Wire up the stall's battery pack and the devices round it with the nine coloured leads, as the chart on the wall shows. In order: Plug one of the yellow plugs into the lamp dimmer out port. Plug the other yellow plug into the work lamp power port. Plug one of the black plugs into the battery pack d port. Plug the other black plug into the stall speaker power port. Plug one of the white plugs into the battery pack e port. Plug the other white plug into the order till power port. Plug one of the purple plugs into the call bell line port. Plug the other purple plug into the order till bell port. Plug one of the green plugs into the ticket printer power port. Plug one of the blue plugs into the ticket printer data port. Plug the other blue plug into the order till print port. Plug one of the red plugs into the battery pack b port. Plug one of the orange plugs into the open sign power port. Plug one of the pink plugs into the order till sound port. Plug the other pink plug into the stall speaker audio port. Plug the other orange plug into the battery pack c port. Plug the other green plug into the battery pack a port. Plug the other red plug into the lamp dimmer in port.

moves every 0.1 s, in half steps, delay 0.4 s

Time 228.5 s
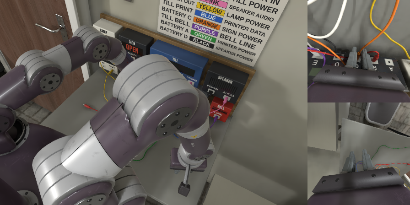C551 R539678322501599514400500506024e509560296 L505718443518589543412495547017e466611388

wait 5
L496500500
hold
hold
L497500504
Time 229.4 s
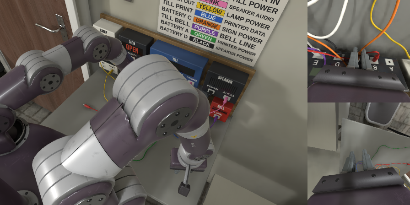C551 R539678322501599514400500506024e509560296 L506718443518589542412495547011e466611388

L499500507
L502500513
L504500516
L505500515
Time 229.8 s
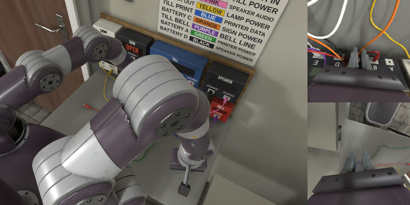C551 R539678322501599514400500506024e509560296 L506718443518589542412495547011e466611388

hold
L502500513
L500500509
R499500503 L499500503
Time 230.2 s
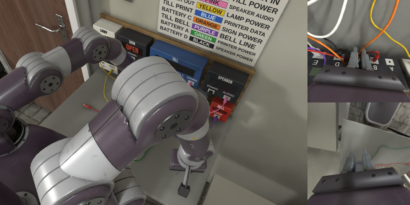C551 R538678321501599514400500506024e509560296 L506718443517589542412495548011e466612388

L497500499
L496500497
hold
hold
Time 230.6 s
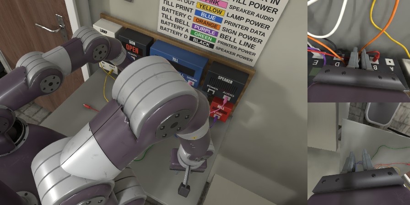C551 R539678322501599514400500506024e509560296 L506718443518589542412495547011e466612388

L492500493
L489500488
L487498484
L487498482
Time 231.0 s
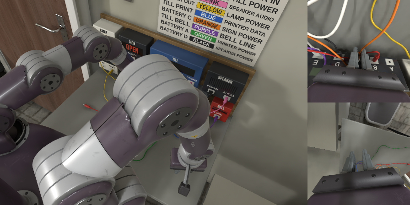C551 R539678322501599514400500506024e509560296 L506718443518589543412495547011e466611388

L490492489502500499500
L495486494504500496500
Re501500502 L496482497506500495500e498484496
L496482497507502496500
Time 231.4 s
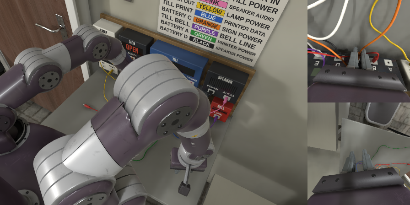C551 R539678322501599514400500506024e509560296 L504718440518589543412495547011e466610387

L496480497507502496500
L497474499506500495500
L497472499504500496500
L497474499505500497500
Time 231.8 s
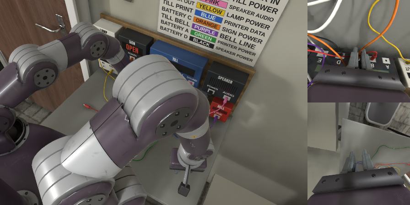C551 R539678322501599514400500506024e509560296 L504715440521586546412495548011e465607386

L497484499
hold
hold
hold
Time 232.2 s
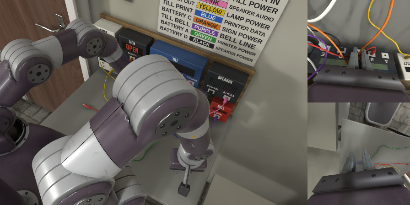C551 R539678322501599514400500506024e509560296 L504709440523583550412496548011e463603384

hold
L492498484
L485502470498500501500
L478512460495500503500
L476522456494500505500
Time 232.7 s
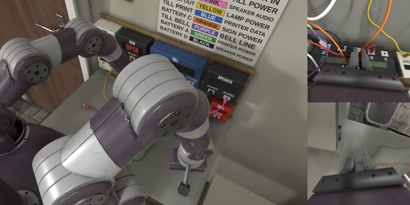C551 R539678322501599514400500506024e509560296 L504709440523583550412496548011e463603384

L484536468494500505500
L494548483493500504500
L498544496
L501528506497500499500
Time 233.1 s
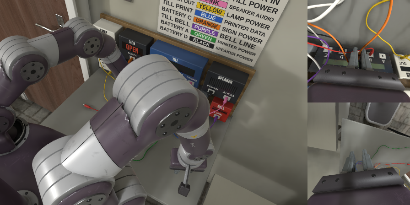C551 R539678322501599514400500506024e509560296 L501711433522585548412496548011e463602381

L500514504498500501500
L498506501
hold
L500498500
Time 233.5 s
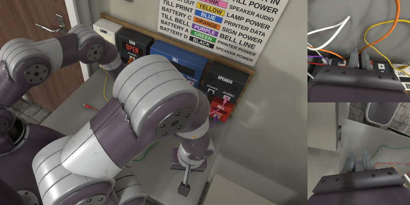C551 R539678322501599514400500506024e509560296 L499720430520587545412495548011e464609382

hold
hold
L498498501
hold
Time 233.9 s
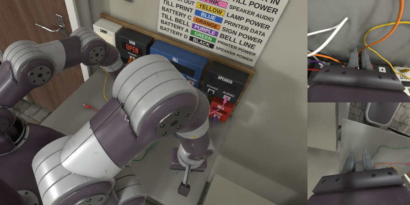C551 R539678322501599514400500506024e509560296 L500722431520587544412495548011e465610383

L497498499
hold
L498498501
L503500510496500502500
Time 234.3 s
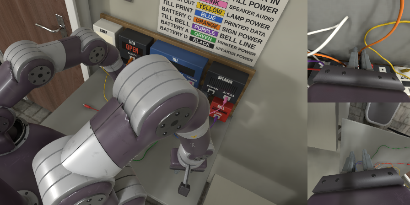C551 R539678322501599514400500506024e509560296 L500722431520587544412495548011e465610383

L508500521495498503500
L513502527
L516502528
L513498527
L511494521
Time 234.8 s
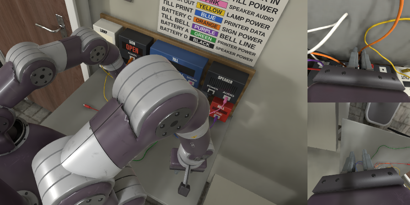C551 R539678322501599514400500506024e509560296 L501722434518589543412495547011e466610385

L506488513
L503484505
L500482500
L499484498
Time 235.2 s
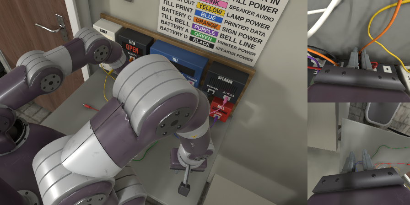C551 R539678322501599514400500506024e509560296 L504722439518589542412495547011e466613388

L497488499
L497490499
hold
hold
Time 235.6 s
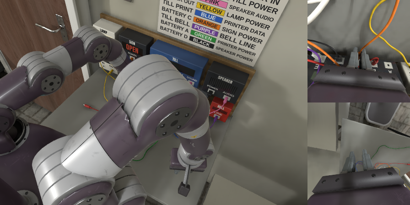C551 R539678322501599514400500506024e509560296 L505719440518589543412495547011e466611387

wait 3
L497496499
L498496501
L499496503
L501498506501500502500
L503498510
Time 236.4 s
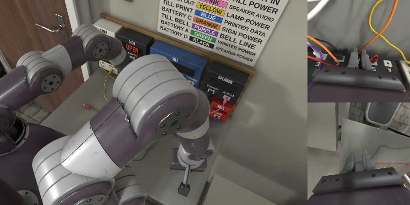C551 R539678322501599514400500506024e509560296 L505718440518589542412495547011e466610387

L504498509
L505498511
L506498513
L507496514
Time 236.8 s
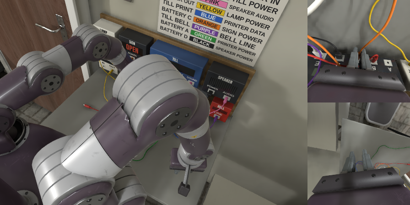C551 R539678322501599514400500506024e509560296 L505718441517589543412494547011e466610388

L508496516
L508496516
hold
L505496511
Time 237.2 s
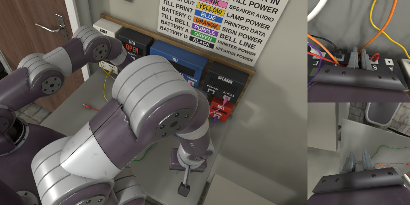C551 R538678321501599514400500506024e509560296 L506718442517589542412494547011e466612388

L501496506
L499496503
L496496497
L496496496
